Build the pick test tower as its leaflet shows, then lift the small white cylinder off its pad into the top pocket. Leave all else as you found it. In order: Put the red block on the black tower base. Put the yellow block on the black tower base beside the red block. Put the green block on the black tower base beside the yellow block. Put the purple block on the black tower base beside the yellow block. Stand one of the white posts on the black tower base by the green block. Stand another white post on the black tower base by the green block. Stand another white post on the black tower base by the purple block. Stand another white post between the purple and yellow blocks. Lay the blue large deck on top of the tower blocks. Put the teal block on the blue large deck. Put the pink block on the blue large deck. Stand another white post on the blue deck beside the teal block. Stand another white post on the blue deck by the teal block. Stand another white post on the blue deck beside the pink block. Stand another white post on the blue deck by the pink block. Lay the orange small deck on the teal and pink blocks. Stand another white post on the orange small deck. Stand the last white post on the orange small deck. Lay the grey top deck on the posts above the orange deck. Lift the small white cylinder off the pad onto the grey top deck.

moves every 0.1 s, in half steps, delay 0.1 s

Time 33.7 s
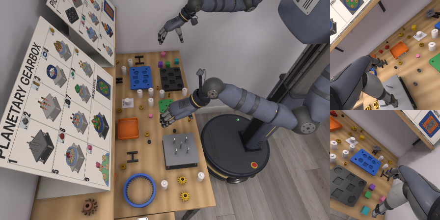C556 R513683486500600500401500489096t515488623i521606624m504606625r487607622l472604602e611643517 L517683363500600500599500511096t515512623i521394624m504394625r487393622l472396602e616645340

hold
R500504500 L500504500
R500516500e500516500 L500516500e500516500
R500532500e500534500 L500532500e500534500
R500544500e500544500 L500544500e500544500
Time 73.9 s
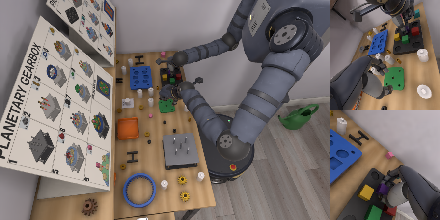C556 R514722467498600501485499599021t515527624i524564625m506564625r490543556l478542551e590677480 L511713408500600500563500423036t515478624i524428625m506428625r490460566l479461560e554643317

hold
Rt500509498i500496499m500497499 L494488511t500502500i500498500m500498500
Rt501500500i500500501m500499500 L488476524
Rt500498500i500502500m500501500 L476474548t500502500m500498500
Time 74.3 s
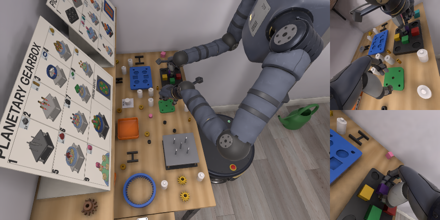C556 R514722467498600501485499599022t515527624i524564625m506564625r490543556l478542551e590677480 L511711410500600500563500423037t515479624i524427625m506427625r490460566l479461560e552643318

R500500503t500497500i500503500m500503500 L465480565
Rt500497500i500504500m500504500 L460496571
R499494502t500493500i500508500m500508500r500499502l500499501 L463512568
R500478500i500507500m500507500r500499504l501497503 L476522548
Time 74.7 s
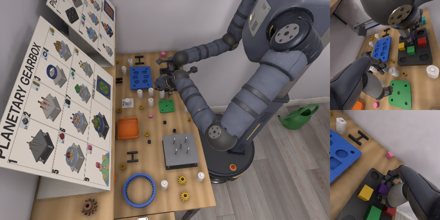C556 R514722468499600501485499599030t515523624i524568626m506568625r490543556l478541551e590677480 L503709423500600500563500423040t515480624i524426625m506426625r490460566l479461560e544648331

R496460502500498500500t500497500m500505500l501498505 L487524525
R472442500500482500500r500499506 L495516509
R441430496500466500500m500501500r500499505l500500502
R419432495498454499500r500499505l500501503
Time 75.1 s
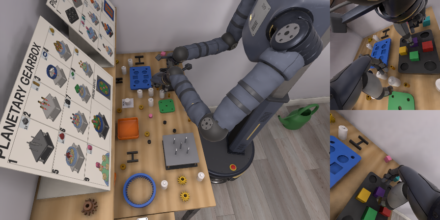C556 R510712468498600501476499597040t515519624i524574626m506574625r490541562l479539556e585676483 L501713428500600500563500423040t515480624i524426625m506426625r490460566l479461560e543650335

R410444496500448497500r500500502l500500504e431480534
R409456498501448498500r500500502l500500503e432476535 L500500500
R414466494500452500500
R434484495498462499500
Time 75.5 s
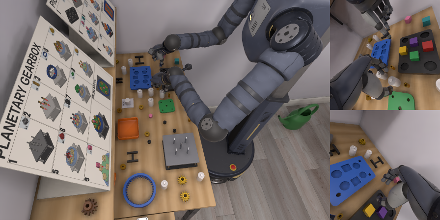C556 R493702467500600501446499584040t515519624i524574626m506574625r490541565l478539559e574672488 L501713428500600500563500423040t515480624i524426625m506426625r490460566l479461560e543650335

R457500496499474502500l501500500
R478504498499488502500
hold
R500500500
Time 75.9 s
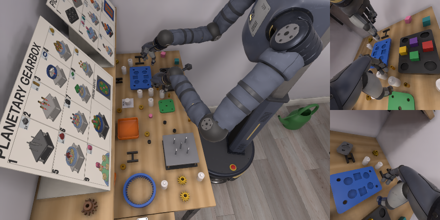C556 R483700466500600500430500571040t515519624i524574626m506574625r490540566l479539559e568669490 L501713428500600500563500423040t515480624i524426625m506426625r490460566l479461560e543650335

hold
L500504500t500495500i500504500m500504500
L503520500m500505500
L506538499t500495500i500504500m500505500e505508507
